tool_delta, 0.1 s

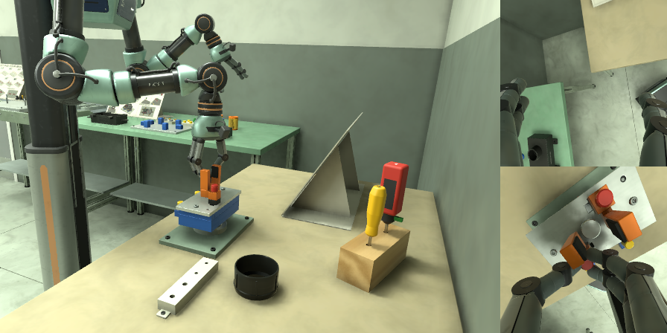R -92 274 860, -1 100 -3, -80 -3 -60, 4, tips 0 -11 145, 12 10 146, -12 11 146. L -64 79 1449, 47 88 6, -53 33 -78, 126, tips 0 76 145, 12 -74 147, -12 -74 147. Base. Camera 418, 1 28 96, 100 -5 0

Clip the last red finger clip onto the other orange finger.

R500500504500500500496t500519490i500486494m500484493 L500500500t500500500
